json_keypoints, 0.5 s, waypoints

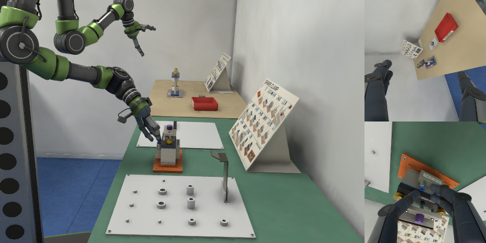R 379 -207 901, 47 -5 -88, -27 94 -20, 19, tips 0 -19 146, 12 17 147, -12 17 147. L 469 491 1189, 71 50 -50, -41 -28 -87, 126, tips 0 75 145, 12 -74 147, -12 -74 147. Base. Camera 160 -1295 1282, 27 92 -28, 96 -27 4
{"right": {"points": [323.0, -201.0, 1006.6, 384.5, -225.0, 904.6, 373.8, -188.3, 896.9], "thumb": [0.0, -18.7, 146.1], "index": [11.5, 17.5, 146.7], "middle": [-11.5, 17.3, 146.8]}, "left": {"points": [383.6, 431.1, 1248.3, 439.2, 470.1, 1125.3, 498.7, 511.4, 1252.2], "thumb": [0.0, 75.2, 145.4], "index": [11.5, -74.1, 146.5], "middle": [-11.5, -74.1, 146.5]}, "base": [0.0, 0.0, 0.000]}

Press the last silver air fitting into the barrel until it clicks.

{"right": {"points": [318.2, -206.5, 985.6, 384.4, -216.3, 884.2, 366.5, -183.1, 876.6], "thumb": [0.0, -18.5, 145.2], "index": [11.5, 18.2, 146.8], "middle": [-11.5, 17.0, 146.8]}, "left": {"points": [382.3, 430.9, 1248.8, 438.0, 470.1, 1125.9, 497.4, 511.3, 1252.8]}, "base": [0.2, 0.0, 0.000]}
